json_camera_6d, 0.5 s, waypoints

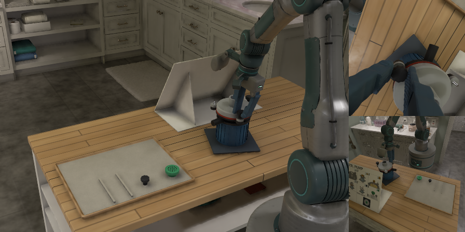R 214 -20 1380, -11 82 57, -63 -50 59, 25. Camera 805, 2 -88 -48
{"arm": {"position": [0.214, -0.020, 1.380], "rotation": [-0.768, 0.290, -0.571, -0.630, -0.500, 0.593], "gripper": 0.025}}

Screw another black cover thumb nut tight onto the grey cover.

{"arm": {"position": [0.227, -0.022, 1.381], "rotation": [-0.895, -0.233, 0.381, 0.445, -0.537, 0.717], "gripper": 0.011}}
